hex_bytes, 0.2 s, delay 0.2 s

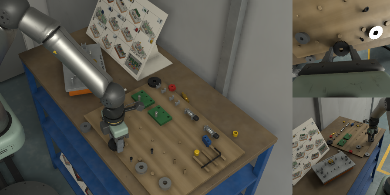R -97 989 777, 0 100 0, 46 0 -89, 51. Base. Camera 1040, 0 71 71, 100 0 0

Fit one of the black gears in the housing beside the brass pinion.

87461778D7F88067519C6800800800
